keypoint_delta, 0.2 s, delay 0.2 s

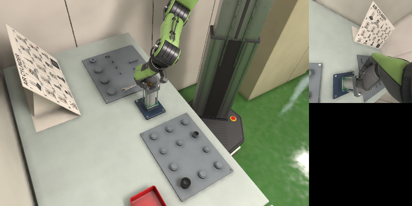R -2 721 683, 22 96 18, -96 18 23, 9, tips 15 30 124, 15 63 126, 6 44 74, -10 40 66. Base. Camera 881, 2 77 64, 100 -3 0

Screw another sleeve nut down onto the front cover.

R503499497496500509494501501t500500500i500500500m500500500r500500500 B500500500
